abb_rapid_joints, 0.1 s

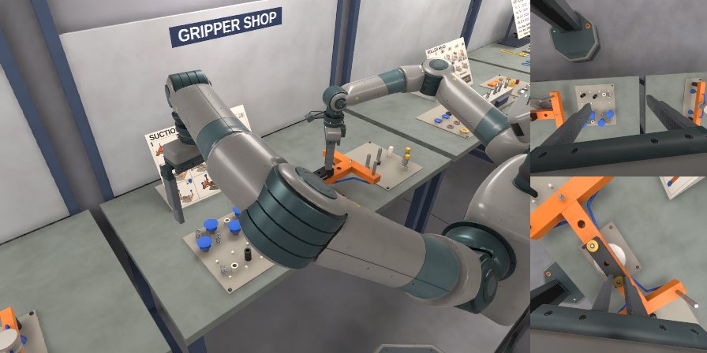R joints 108 27 -108 92 -74 80 19, 644 -124 142, 0 1 -100, 67 -74 -1, 25. L joints -23 131 31 88 127 -92 18, 544 472 375, 0 0 -100, 0 100 0, 128. Torso joints 681. Base. Camera 9 785 887, 59 -55 -59, -69 -73 -2
T_ROB_R: MoveAbsJ [107.5,26.6,-107.5,91.6,-74.3,80.1,19.2], vmax, fine, tool0;
T_ROB_R: g_MoveTo 24.9;
T_ROB_L: MoveAbsJ [-22.8,131.5,30.7,87.8,127.5,-92.2,18.1], vmax, fine, tool0;
T_ROB_L: g_MoveTo 128.0;
Set_torso [681.0];
Set_base [0.0,0.0,0.0];

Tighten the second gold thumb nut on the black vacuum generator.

T_ROB_R: MoveAbsJ [109.9,26.0,-111.0,91.6,-72.2,77.7,52.4], vmax, fine, tool0;
T_ROB_R: g_MoveTo 0.0;
T_ROB_L: MoveAbsJ [-22.8,131.6,30.7,87.5,127.6,-92.4,18.0], vmax, fine, tool0;
Set_torso [679.1];
Set_base [-0.1,0.0,0.0];
